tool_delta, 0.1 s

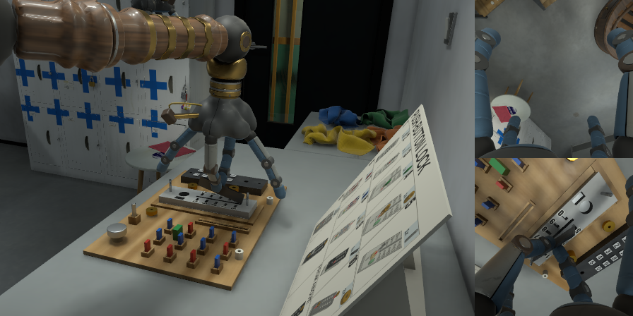R -28 330 756, -5 100 2, 32 0 95, 1, tips 0 -10 179, 129 0 170, 0 10 179, -129 0 170. L -261 118 1331, 0 100 0, -7 0 -100, 195, tips 0 110 179, 110 0 179, 0 -110 179, -110 0 179. Camera 402, 1 34 94, 100 -3 0

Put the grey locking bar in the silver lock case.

R500500501500500500499t500502499i503500498m500496498r497500498 L500500500
